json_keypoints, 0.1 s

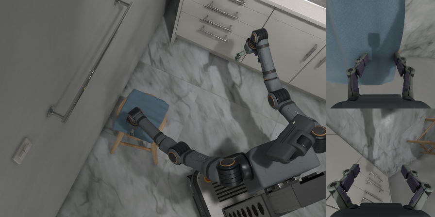R 640 -217 741, 0 0 -100, 0 100 0, 106. L 537 455 467, 0 0 -100, -76 65 0, 71. Camera -55 719 2584, 29 -20 -94, -36 -93 9
{"right": {"points": [640.3, -217.1, 860.6, 640.1, -280.2, 740.7, 640.1, -154.2, 740.6]}, "left": {"points": [537.8, 455.6, 587.4, 502.7, 484.8, 467.4, 572.2, 425.8, 467.3]}}

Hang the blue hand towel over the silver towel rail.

{"right": {"points": [641.0, -216.3, 860.3, 640.9, -279.5, 740.4, 640.9, -153.5, 740.2]}, "left": {"points": [536.8, 456.2, 587.9, 505.1, 482.1, 467.9, 567.6, 429.6, 467.8]}}
